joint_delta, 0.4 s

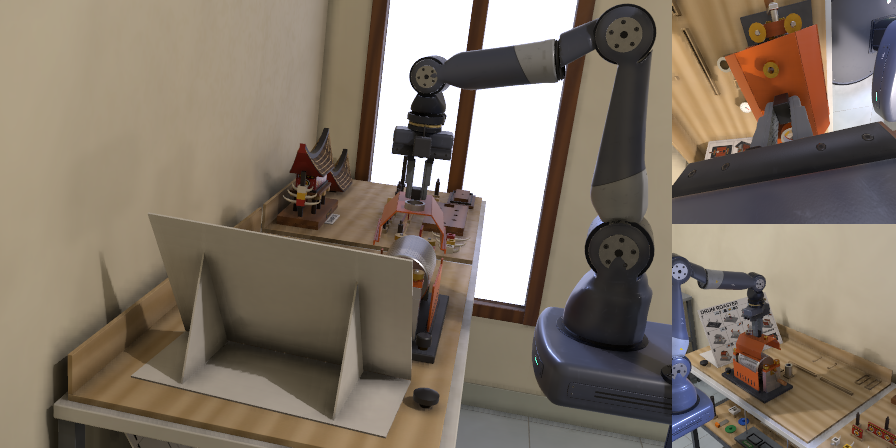R joints 10 14 90 0 76 77, 435 -65 277, 0 0 -100, -100 -6 0, 18. Torso joints 473. Base. Camera 350 1411 634, 15 -95 -28, -98 -18 9

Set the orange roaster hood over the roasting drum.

R479531557502415576491 B500500500
